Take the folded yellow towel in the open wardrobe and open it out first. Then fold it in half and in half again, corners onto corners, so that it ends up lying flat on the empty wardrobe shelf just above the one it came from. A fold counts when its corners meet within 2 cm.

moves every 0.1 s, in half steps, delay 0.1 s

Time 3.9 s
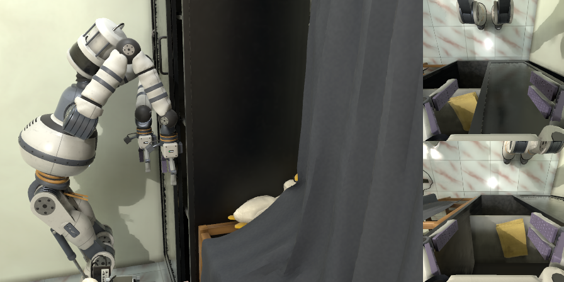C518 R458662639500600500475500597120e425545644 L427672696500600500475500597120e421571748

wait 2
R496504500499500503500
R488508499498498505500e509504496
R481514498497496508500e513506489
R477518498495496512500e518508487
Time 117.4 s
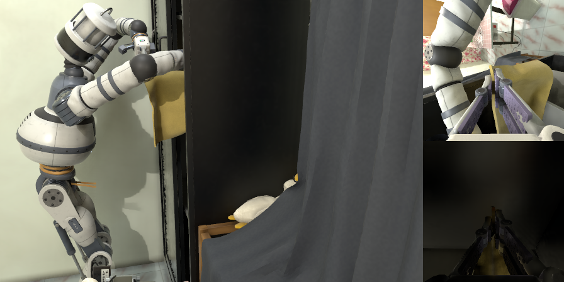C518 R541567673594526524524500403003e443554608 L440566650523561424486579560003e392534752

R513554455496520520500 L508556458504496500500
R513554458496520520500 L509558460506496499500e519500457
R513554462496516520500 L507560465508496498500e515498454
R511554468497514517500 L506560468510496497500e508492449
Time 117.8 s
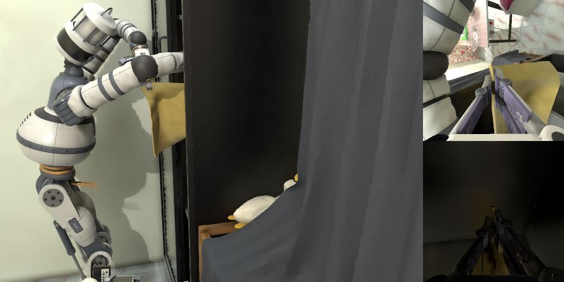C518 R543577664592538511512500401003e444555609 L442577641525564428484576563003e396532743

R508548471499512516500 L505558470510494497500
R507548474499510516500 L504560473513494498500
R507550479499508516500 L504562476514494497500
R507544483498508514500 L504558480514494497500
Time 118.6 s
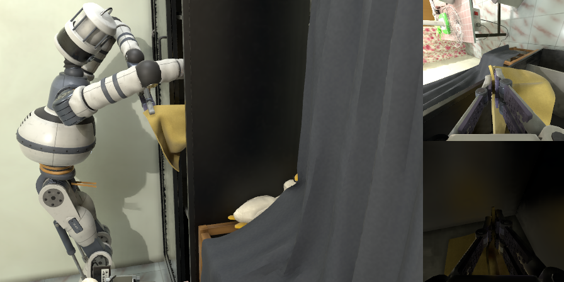C518 R546592657585553502503500400003e446560611 L444595634530572438482569571003e396530725

R500500500
hold
hold
hold
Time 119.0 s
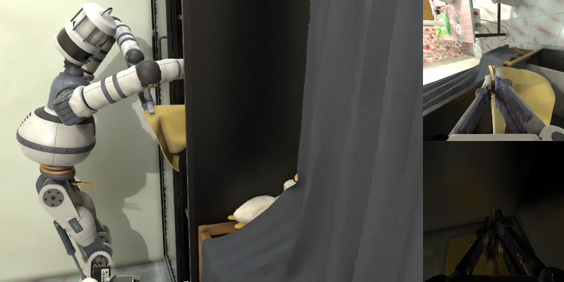C518 R546592657585553502503500400003e446560611 L444596634530572438482569571003e396530725

hold
hold
hold
hold
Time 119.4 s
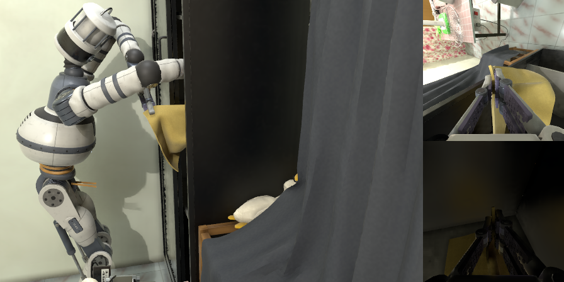C518 R546592657585553502503500400003e446560611 L444596634530572438482569571003e396530725

R496514515501494502500e505512497 L495512512497500499500
R491526531500488504500 L491526522490502498500
R490536538500484504500 L488534530488502499500
R490532538500482504500 L491530531488502499500
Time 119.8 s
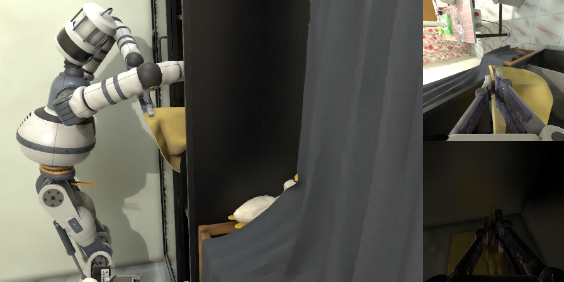C518 R545596661583555507508500400003e447561611 L443599636530569434483572568003e396530727

R491534536500484504500 L490530530490502498500
R492534533499486503500 L492532529490502498500
R492534533499490503500 L493530530491500500500
R492532533501490502500 L492530529491500500500
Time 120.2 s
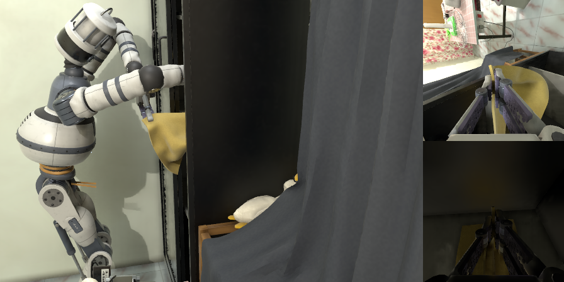C518 R543602668581557514518499402003e448563612 L441605642530564429485577562003e397531733

R493530530501490502500 L492530529490502498500
R494532528499490503500 L494530528490502498500
R496530529499490503500 L494530528491502500500
R496528527499490503500e506520508 L493526526493500499500
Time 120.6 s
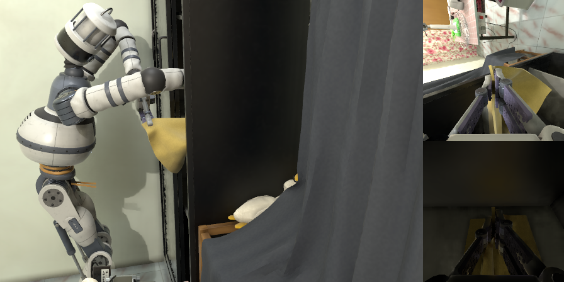C518 R541609674579558519524500403003e449566614 L440611648530559425486581557003e399533737

R497518517 L495518516495500498500
R498508505500496500500
hold
hold
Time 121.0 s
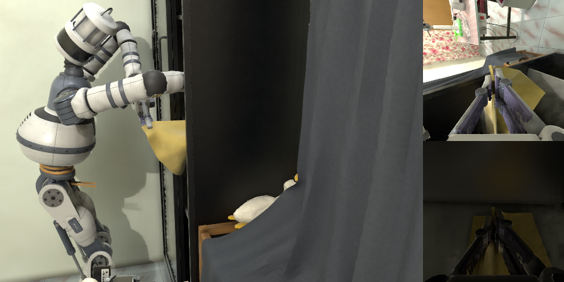C518 R541611677578559522528500404003e450568616 L439614651530556423487582555003e400535740

hold
hold
hold
hold
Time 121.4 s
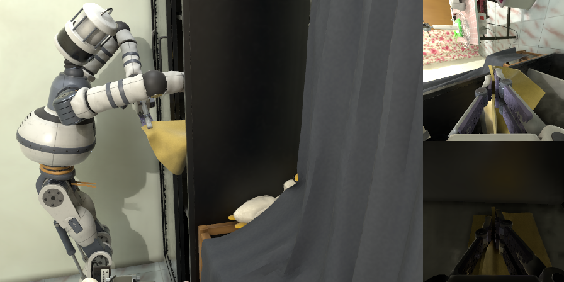C518 R541611677578559522528500404003e450568615 L439614651530557423486582555003e400535740

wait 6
L504524507500500487500
L509548513503500474500
L511560517505500466500
L515558517507500465500
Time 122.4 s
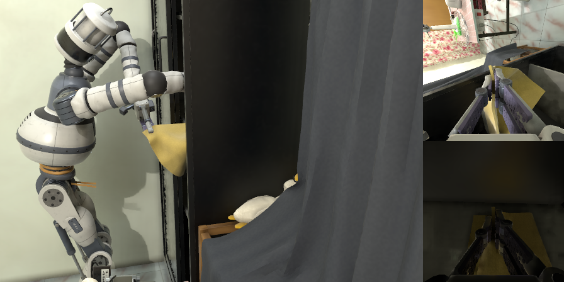C518 R541612677578559522528500404003e450568615 L440620652536554424496583556003e401535734

L517556516506500463500e530528434
L519554515506500463500e539542454
L521552514509498464500e543554465
L522550513510498466500e541556471
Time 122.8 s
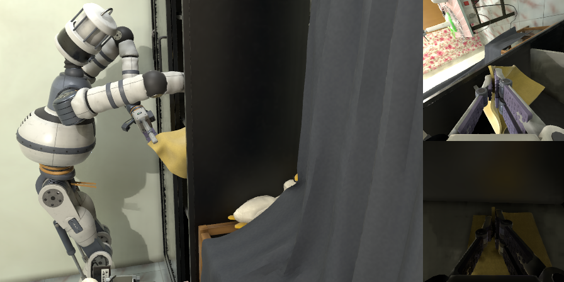C518 R541612677578559522528500404003e450568615 L443631655548547425515579559003e407540722

L523550511512498465500e543560479
L526548512513498467500e539562489
L528544511511496468500e538568495
L530542512511498468500e534568501
